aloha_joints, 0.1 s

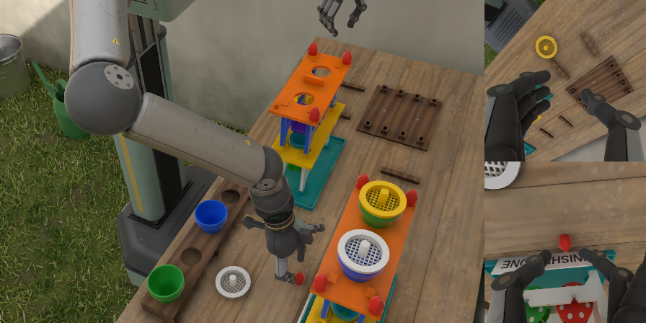R joints 85 58 -124 97 -38 -14 35, 531 -360 54, 27 4 -96, -1 100 4, 36, tips 0 -28 145, 23 103 129, 0 26 146, -23 103 129. L joints 119 53 -124 132 -72 6 30, 400 255 263, 0 0 -100, 70 72 0, 40, tips 0 29 145, 23 -28 147, 0 -28 147, -23 -28 147. Torso joints 771. Base. Camera 679 -890 943, -31 62 -72, 90 44 -1
[2.071, 0.928, -2.158, 2.303, -1.250, 0.099, 0.531, 0.32, 0.000, 0.029, 0.145, 0.023, -0.028, 0.147, 0.000, -0.028, 0.147, -0.023, -0.028, 0.147, 1.485, 1.008, -2.169, 1.693, -0.659, -0.250, 0.605, 0.29, 0.000, -0.028, 0.145, 0.023, 0.103, 0.129, 0.000, 0.026, 0.146, -0.023, 0.103, 0.129, 0.771, 0.000, 0.000, 0.000]

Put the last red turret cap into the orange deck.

[2.071, 0.928, -2.159, 2.302, -1.250, 0.099, 0.530, 0.32, 0.000, 0.030, 0.145, 0.023, -0.027, 0.147, 0.000, -0.029, 0.146, -0.023, -0.028, 0.147, 1.449, 0.979, -2.166, 1.649, -0.629, -0.244, 0.596, 0.29, 0.000, -0.028, 0.145, 0.023, 0.102, 0.129, 0.000, 0.026, 0.146, -0.023, 0.103, 0.129, 0.771, 0.000, 0.000, 0.000]
